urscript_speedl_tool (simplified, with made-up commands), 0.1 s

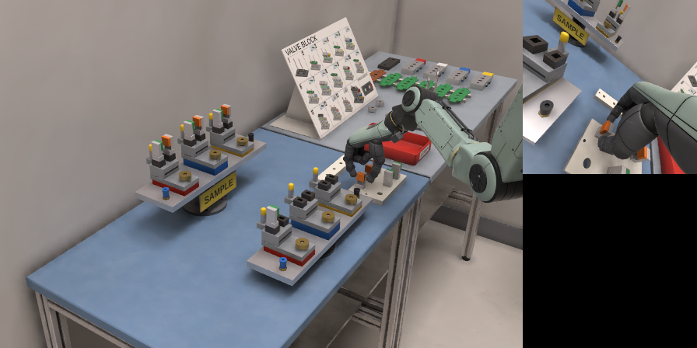R 270 846 1474, 0 100 0, -83 0 56, 16, tips 20 32 149, 20 81 150, 8 53 90, -13 48 80. Base. Camera 1763, 0 50 87, 100 0 0

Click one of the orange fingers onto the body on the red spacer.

speedl(in_tool([0.007, 0.007, 0.004, 0.01, 0.01, 0.08]), a=5)
rq_move(219)
set_thumb([0.005, 0.014, -0.005])
set_index([0.000, 0.000, 0.000])
set_middle([0.000, 0.000, 0.000])
set_ring([0.000, 0.000, 0.000])
set_base([0.000, 0.000, 0.00])
